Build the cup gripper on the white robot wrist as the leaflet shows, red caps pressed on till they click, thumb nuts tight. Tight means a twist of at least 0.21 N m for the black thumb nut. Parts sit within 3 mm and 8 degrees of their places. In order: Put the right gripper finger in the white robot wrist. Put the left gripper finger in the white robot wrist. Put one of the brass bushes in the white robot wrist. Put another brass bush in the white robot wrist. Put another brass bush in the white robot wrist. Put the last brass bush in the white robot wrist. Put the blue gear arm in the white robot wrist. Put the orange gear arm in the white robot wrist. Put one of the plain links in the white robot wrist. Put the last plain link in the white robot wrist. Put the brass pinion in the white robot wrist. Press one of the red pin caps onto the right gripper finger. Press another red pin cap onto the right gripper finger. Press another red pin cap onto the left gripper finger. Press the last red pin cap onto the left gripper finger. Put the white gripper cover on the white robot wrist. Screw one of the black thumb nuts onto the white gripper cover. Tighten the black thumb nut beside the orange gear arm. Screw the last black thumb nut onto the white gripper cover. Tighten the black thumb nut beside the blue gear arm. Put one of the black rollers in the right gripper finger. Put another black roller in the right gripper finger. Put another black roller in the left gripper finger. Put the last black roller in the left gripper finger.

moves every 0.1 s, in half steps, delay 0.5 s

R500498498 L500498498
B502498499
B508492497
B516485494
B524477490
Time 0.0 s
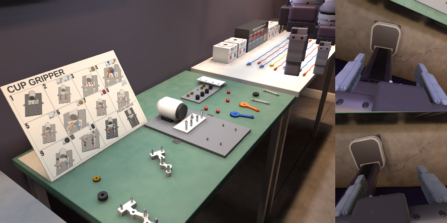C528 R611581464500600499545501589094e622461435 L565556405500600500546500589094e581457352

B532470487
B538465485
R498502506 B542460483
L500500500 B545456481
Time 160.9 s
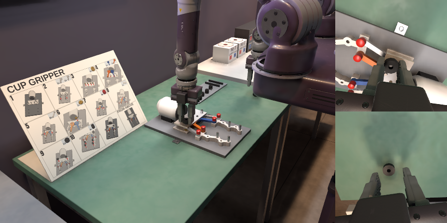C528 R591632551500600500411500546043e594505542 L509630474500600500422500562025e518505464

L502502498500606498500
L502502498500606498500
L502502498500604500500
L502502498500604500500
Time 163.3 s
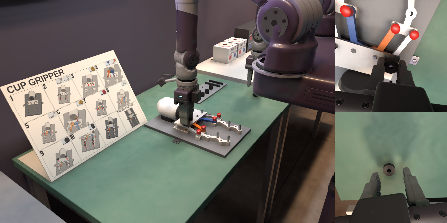C528 R591632551500600500411500546043e594505542 L509631475499600500440499420035e516504468

L500500498500392500500e500502502
L502498496500390500500e500500502
L502498496500390500500e500500502
L500500496500390500500e500502502
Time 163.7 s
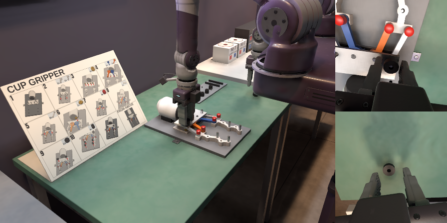C528 R591632551500600500411500546043e594505542 L509631474499600500443500418033e516504467

L500500496498392500500e500502500
L502500496498392500500e502502500
L502500498500392500500e502500500
L502498498500392500500
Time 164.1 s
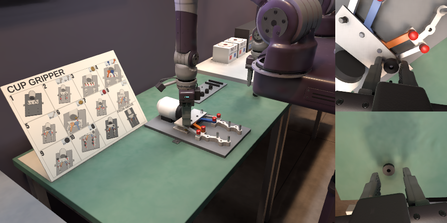C528 R591632551500600500411500546043e594505542 L509631475500600500509500400033e516504467

L500498496500392500500
L500500496500392500500
L500500496500392500500
L502500496500392500500
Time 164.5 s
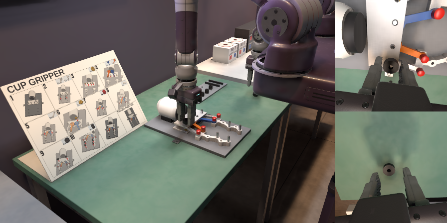C528 R591632551500600500411500546043e594505542 L509631474500600500586500449033e516504467

L502500496500392500500
L502500496500392500500
L502498496500392500500
L500498498500392500500
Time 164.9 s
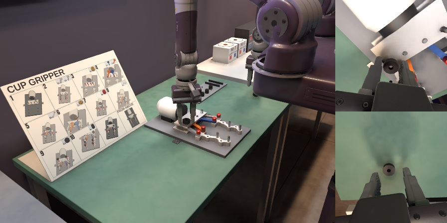C528 R591632551500600500411500546043e594505542 L509631475500600500595500530033e515504468

L500498500500392500500
L500498498500392500500
L500498498500392500500
L500498498500392502500e502500498
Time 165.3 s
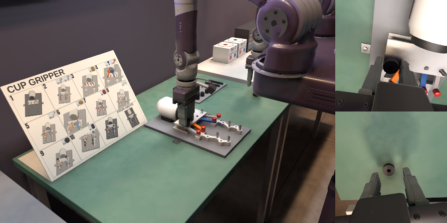C528 R591632551500600500411500546043e594505542 L509631474500600500542500591033e515504468

L500498498500392502500e502500498
L500498498500392500500e500500498
L500498498500392500500e500500500
L502500498500392500500e500500500
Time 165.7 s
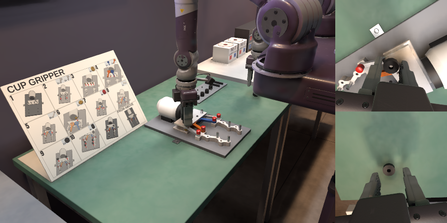C528 R591632551500600500411500546043e594505542 L509631474501600500460500592033e515504467

L502500498500392502500e500500500
L500498498500398502500e500500500
L500498496500438500500e500500500
L502500496500480500500e519506475
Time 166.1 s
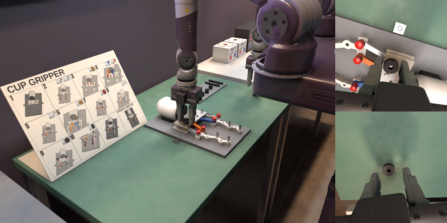C528 R591632551500600500411500546043e594505542 L509631475501600500405500532033e515504467

Le521506477
L500498498500500500467e517504481
Le515504483
Le515504483
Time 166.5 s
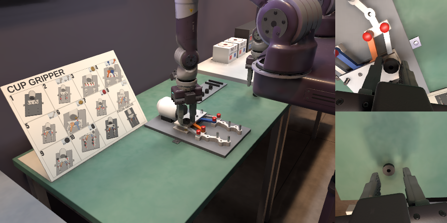C528 R591632551500600500411500546043e594505542 L509631475500600501410500457033e515504467

Le515504483
Le515504483
Le515504483
Le515504483
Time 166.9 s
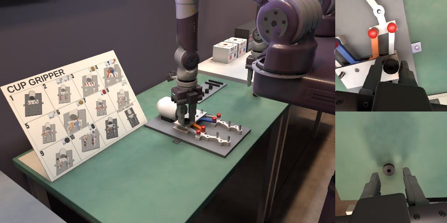C528 R591632551500600500411500546043e594505542 L509631475500600501411500455026e516504466

Le515504483
Le515504483
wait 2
L500498500500546500500
L500498500500594500500
L500498500500610500500
L502498500500610498500
L502498500502612498500
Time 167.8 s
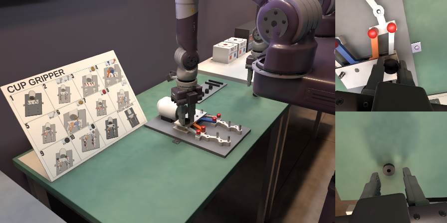C528 R591632551500600500411500546043e594505542 L509631475500600501411500454026e516504467

L502498500502612498500
L502498500500610498500
L502498500500610498500
L502498500500612498500
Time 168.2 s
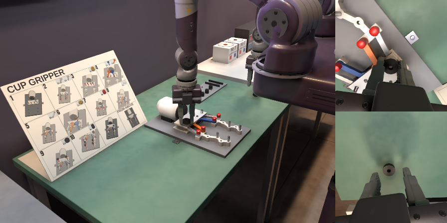C528 R591632551500600500411500546043e594505542 L509631475500600500402500518026e515504468

L504498500500612498500
L504498500500612498500
L504498500500612498500
L504498498500610498500
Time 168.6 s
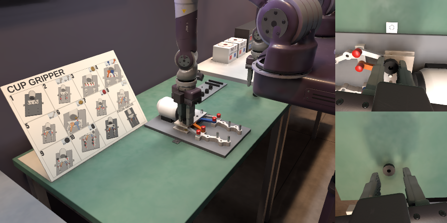C528 R591632551500600500411500546043e594505542 L509631474500600500447500585026e515504468

L504498498500610500500
L504498498500612500500
L504498498500612500500
L504498498502612500500
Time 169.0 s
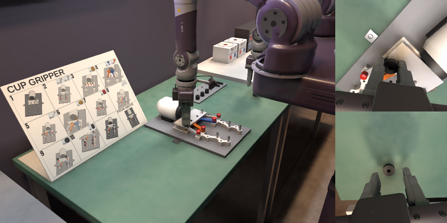C528 R590632551500600500411500546043e594505542 L509631475500600500528500596026e515504468

L504496498502610500500
L504496498500610498500
L504496498500612498500
L504496498502612498500
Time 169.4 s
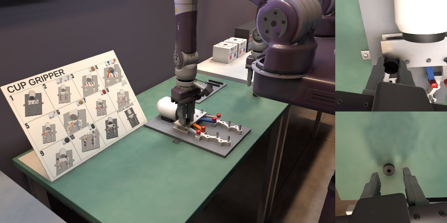C528 R591632551500600500411500546043e594505542 L509631475500600499590500544026e516505468

L504496498504610498500
L504496498502610498500
L504496498502610500500
L504496498502610500500
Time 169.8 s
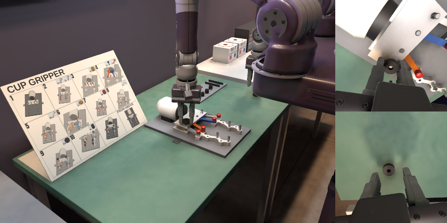C528 R591632551500600500411500546043e594505542 L509631475500600499593500462026e516504468

L504496498502610498500
L504496500502610498500
L504496500502602500510
L504496500502564500508
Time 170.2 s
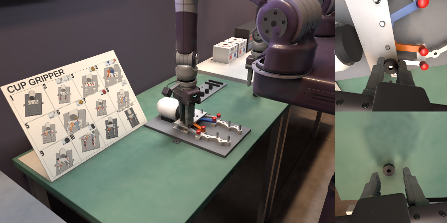C528 R591632551500600500411500546043e594505542 L509631475499600500534500406026e516504467

L502498498500516500500
L500500498500458500500
L500500498500412500500
L500500496500392500500
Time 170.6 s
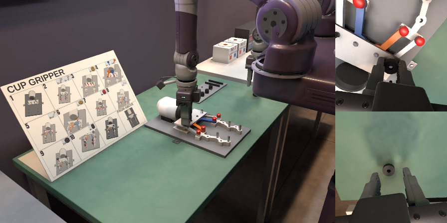C528 R590632551500600500411500546043e594505542 L509631474500600500454500411028e516504467

L500498496500390500500
L502498496500390500500
L502500496500390500500
L500500496498392500500
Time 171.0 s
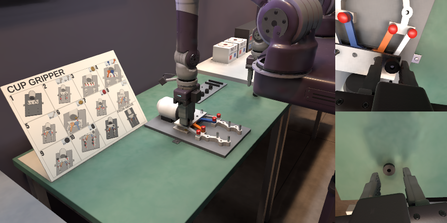C528 R591632551500600500411500546043e594505542 L509631475499600500458500409034e516504468

L500498496498392500500
L502500496500392502500
L502500498500392502500
L502498498500392500500
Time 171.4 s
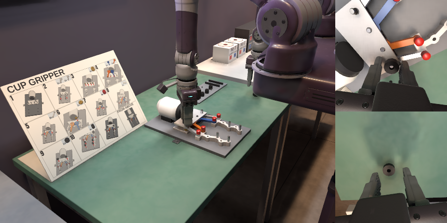C528 R591632551500600500411500546043e594505542 L509631475500600500530500405034e516504467

L500498496500392500500
L500500496500392500500
L500500496500392500500
L502500496500392500500
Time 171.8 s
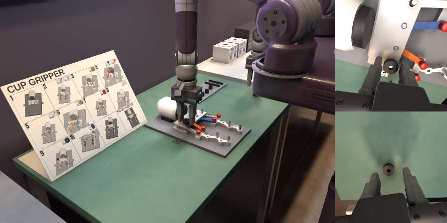C528 R591632551500600500411500546043e594505542 L509631475499600500595501468034e516504467

L502498496500392500500
L500498496500392500500
L500498498500392500500
L500498498500392500500
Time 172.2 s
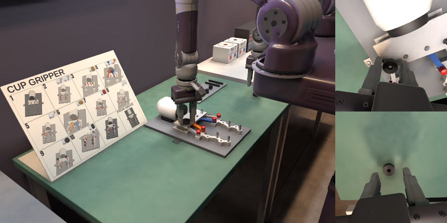C528 R591632551500600500411500546043e594505542 L509631475500600499587500549034e516504468

L500498498500392502500
L500498498500392502500
L500498498500392500500
L500498498500392500500
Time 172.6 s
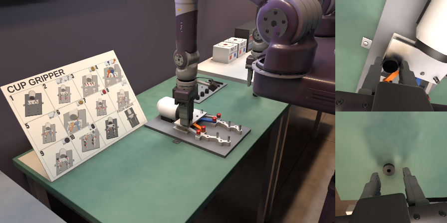C528 R591632551500600500411500546043e594505542 L509631475501600500522500598034e516504467

L500500498500392500500
L500500498500392502500
L500498498500392502500
L500498496500392500500
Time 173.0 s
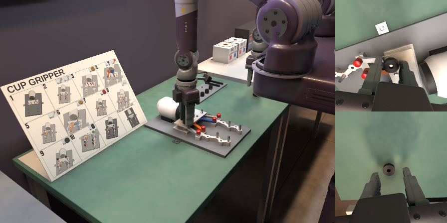C528 R591632551500600500411500546043e594505542 L509631475500600500442500582034e515504468

L500498496500398500500
L502498496500438502500
L502500498500480502500
hold
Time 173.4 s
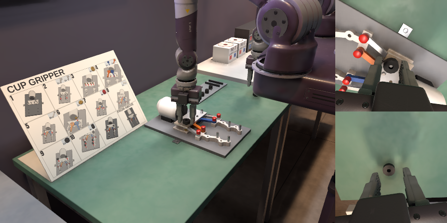C528 R591632551500600500411500546043e594505542 L509631475500600500401500512034e515504468

L502498496500502500466
L500498496
hold
hold
